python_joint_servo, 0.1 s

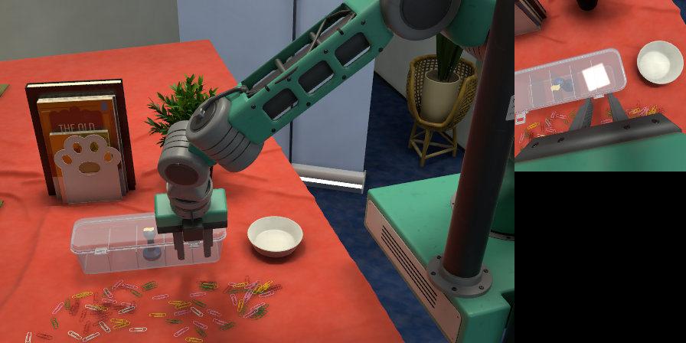R joints -86 25 29 79 29 45 74, 218 487 56, 34 -5 -94, -14 -99 0, 34. Torso joints 480. Camera -611 615 746, 81 -24 -54, -28 -96 0
arm.servo_j([-1.507, 0.439, 0.503, 1.382, 0.501, 0.781, 1.286])
arm.gripper.move(0.034)
torso.move(0.480)

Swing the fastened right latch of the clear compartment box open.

arm.servo_j([-1.507, 0.437, 0.505, 1.385, 0.500, 0.780, 1.287])
arm.gripper.move(0.027)
